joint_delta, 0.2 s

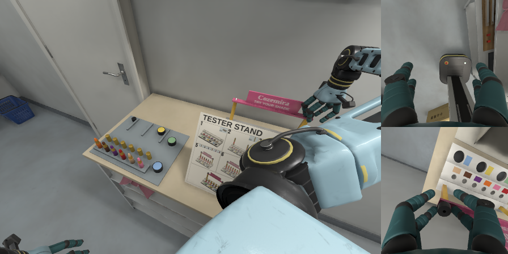R joints 53 138 -89 75 -56 75 75, 18 -724 218, 0 1 -100, 79 61 0, 33, tips 19 -25 131, 19 24 131, -19 21 130, -19 -21 130. L joints 49 47 -67 119 -117 96 -24, 383 149 62, 0 0 -100, 0 -100 0, 112, tips 19 66 131, 19 -66 131, -19 -66 131, -19 66 131. Torso joints 754. Base. Head -50 45. Camera 103 -65 608, 45 -55 -70, -77 -64 0

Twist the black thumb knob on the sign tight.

R542491502474464524216502t500499500i500502500m500503499r500497499 B500500500
